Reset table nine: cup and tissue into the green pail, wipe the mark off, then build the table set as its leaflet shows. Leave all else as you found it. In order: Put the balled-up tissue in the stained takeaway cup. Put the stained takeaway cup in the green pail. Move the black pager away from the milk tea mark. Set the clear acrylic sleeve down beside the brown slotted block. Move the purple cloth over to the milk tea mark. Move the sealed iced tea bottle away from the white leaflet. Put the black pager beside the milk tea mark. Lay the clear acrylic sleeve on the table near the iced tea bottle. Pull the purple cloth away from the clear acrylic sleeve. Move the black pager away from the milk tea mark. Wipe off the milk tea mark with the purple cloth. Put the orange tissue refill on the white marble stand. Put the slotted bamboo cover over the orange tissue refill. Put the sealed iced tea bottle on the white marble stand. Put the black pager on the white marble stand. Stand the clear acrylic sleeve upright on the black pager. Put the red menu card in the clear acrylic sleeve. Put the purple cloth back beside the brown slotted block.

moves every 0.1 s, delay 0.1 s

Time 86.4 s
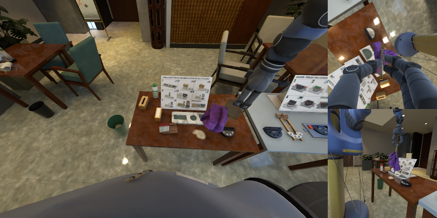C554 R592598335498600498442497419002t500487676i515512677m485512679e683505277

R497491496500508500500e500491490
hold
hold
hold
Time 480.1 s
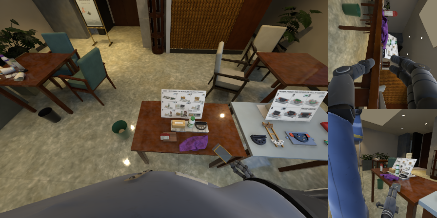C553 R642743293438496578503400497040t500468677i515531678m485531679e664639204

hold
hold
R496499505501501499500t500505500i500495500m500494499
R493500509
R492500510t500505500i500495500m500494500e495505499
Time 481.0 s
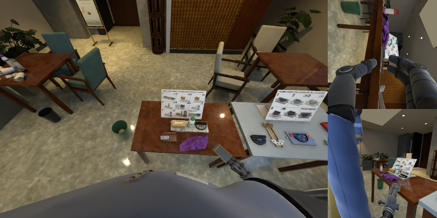C553 R638744298438496579502400496027t500475676i515525678m485524678e664639205

R493498508t500497501i500501500m500502500
R495498505500500500500i500501501m500502501
hold
hold
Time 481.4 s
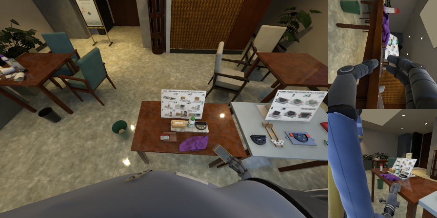C553 R635744302438496579502400496023t500476676i515522677m485522677e665638206

hold
hold
hold
R498499499
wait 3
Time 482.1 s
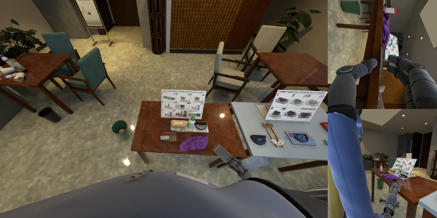C553 R635744301438496579502400496026t500475676i515523678m485523678e665638206

Rt500504500i500495500m500495500
hold
Rt500504500i500495500m500495500
Rt500504500i500495500m500495500
Rt500504500i500495500m500495500
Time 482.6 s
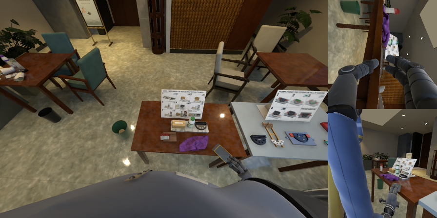C553 R635744301438496579502400496017t500479676i515518678m485518678e665638206

Rt500504500i500495500m500495500
Rt500504500i500495500m500495500
Rt500504500i500495500m500495500
Rt500504500i500495500m500501500
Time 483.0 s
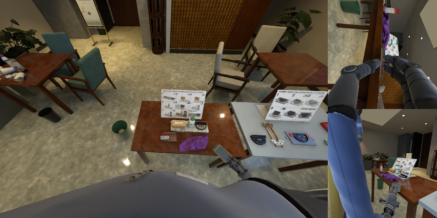C553 R635744301438496579502400496007t500484676i515513678m485513678e665638206

Rt500503499i500497499m500496499
R499499500t500512494i500491495m500490495
Rt500519490i500484492m500483492
Rt500521489i500483492m500482492
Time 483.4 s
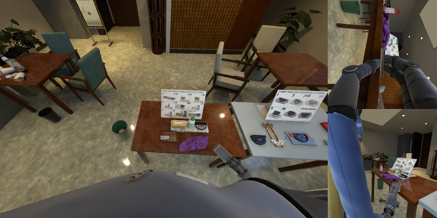C553 R635744301438496579502400496004t500486676i515512678m485512678e665638206

Rm500482492
hold
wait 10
R500489498
R501479497
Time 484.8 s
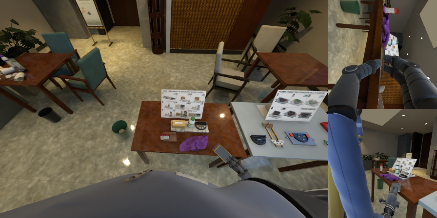C553 R635744301438496579502400496003t500486675i515511678m485512678e665638206

R501475497
R500474498500500500500
R498474500497501499500
R495476501494503498500
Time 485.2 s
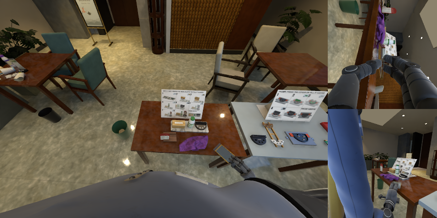C553 R636736300438496579501400496002t500487675i515512678m485512678e673627206

R490475502490504497500e529447503
R486473502486504496500e530439504
R484470503485505495500
R483468504483506494500
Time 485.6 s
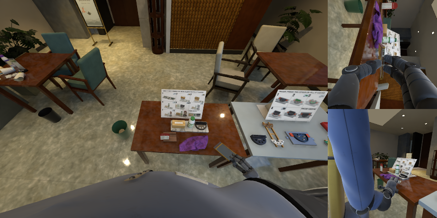C553 R632724301444511582497401511002t500487675i515512678m485512678e685603208

R483469505482506494500
R482469506483505494500t500519491i500482492
R482471509483505495500
R482472512483506495500
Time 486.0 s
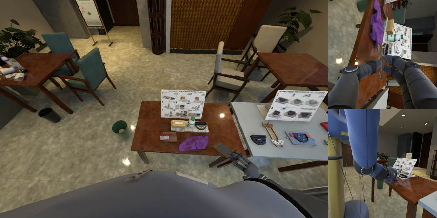C553 R625712304454537581491407537002t500487675i515512678m485512678e695576216

R481475514483506495500
R480477516483505495500
R480480520483505495500
R479482523483506495500
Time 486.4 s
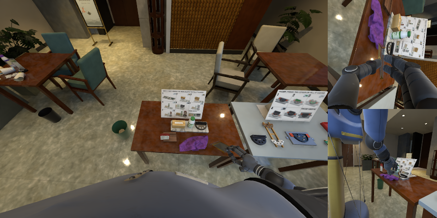C553 R618704309463557573489419558002t500487675i515512678m485512678e698557224

R480484524484505495500
R482487524485505495500
R483490524486505496500
R484492523487504497500
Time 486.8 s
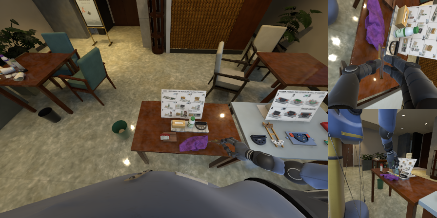C553 R609697319476578558490438578002t500487675i515512678m485512678e698554226

R486493521489503497500
R486494521489503497500
R485495521489503497500e493551516
R486495521489504497500
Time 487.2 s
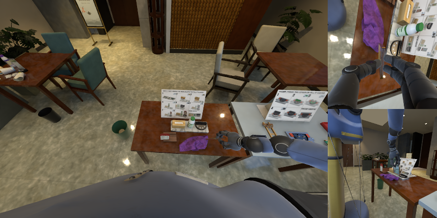C553 R603695329483587545492453588002t500487675i515512678m485512678e697570228

R485495521489504497500
R485495521489503496500
R486496520489503496500
R485496520489504496500
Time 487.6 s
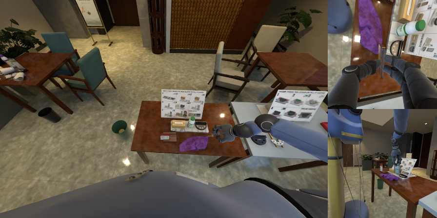C553 R599693337489594533494466594002t500487675i515512678m485512678e691593240

R485496520489504496500
R486496517491503497500e481520550
R489497511493502498500e492497540
R492498507495502498500e497485534
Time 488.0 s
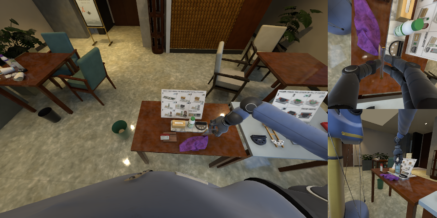C554 R595691345494597522498478598002t500487675i515512678m485512678e682608261

R494498506495502498500e499481531
R494497506495501499500e498480529
R494497507496501499500e498480527
R494497508496502499500e497481526
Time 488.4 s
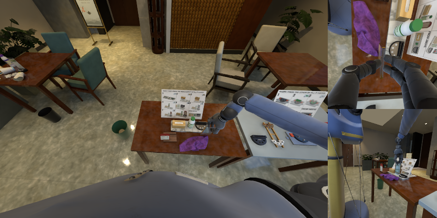C554 R592691349497599514500486599002t500487675i515512678m485512678e681601276

R493496508495502499500e495481528
R492496510495502498500e493479532
R493496510495502498500e493480529
Re496488515
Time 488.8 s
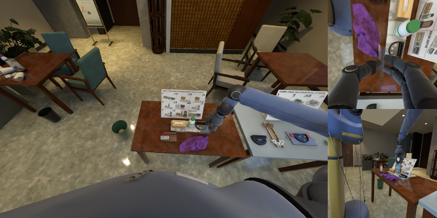C554 R589690352499600507503493600002t500487675i515512678m485512678e678593289

R499498500
hold
Rt500518492i500481491
hold
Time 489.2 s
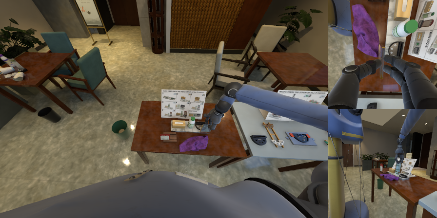C554 R589690354500600504503496600002t500487675i515512678m485512678e678590293

R498498500
R498492500e502493501
R499483500e503484503
R499484509e503477508
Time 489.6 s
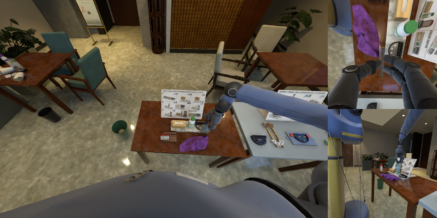C554 R589690354500600504503496600002t500486675i515511678m485512678e677589294

R500494523501500500500e498477515
R500505535502501500500e495477520
R500513540503501500500e492482521
R500515539503500500500e491494517
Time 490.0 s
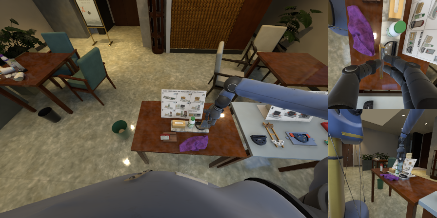C554 R589686361500600505503495600002t500486676i515511678m485512678e676579302

R501513534503500500500e492504511
R500510525503501500500e494506507
R499507517503501500500e496505504
R499503509
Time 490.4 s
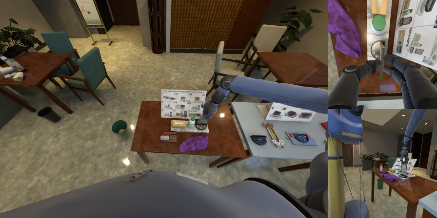C554 R590693378500600509505491599002t500486676i515511678m485512678e672578308

R499500503
hold
hold
hold
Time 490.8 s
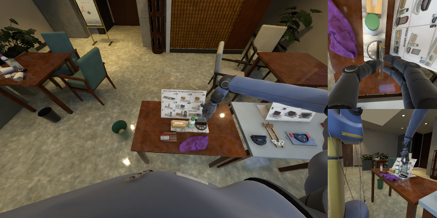C554 R589695381500599510505490599002t500486676i515511678m485512678e671579309

hold
R500501497
R500503495
R500505496
R499505498
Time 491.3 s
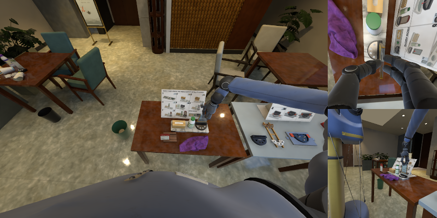C554 R590696380500599511505489599002t500486676i515511678m485512678e671579308

R499507499
R499508499
R499508499
R499507499
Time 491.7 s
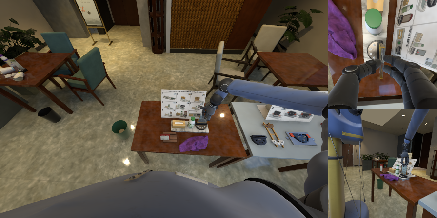C554 R590700380500599511505489599002t500486676i515511678m485511678e671581308

hold
R499503498
hold
hold
R499498498
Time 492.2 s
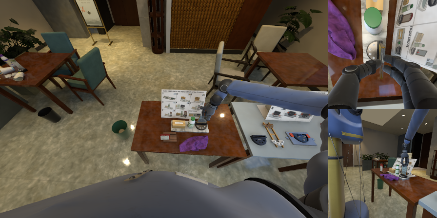C554 R590701381500599511505489599002t500487675i515511678m485512678e671582308

R499494498
R499494498
hold
R498496499
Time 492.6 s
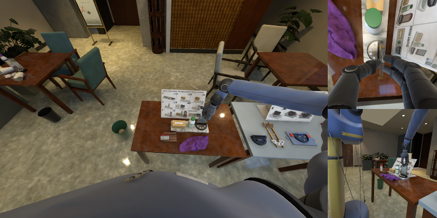C554 R590700380500599511505489599002t500486676i515511678m485511678e671582308

hold
hold
hold
R499501499t500510496i500490496m500491497
R499503499t500499500i500499500m500499500
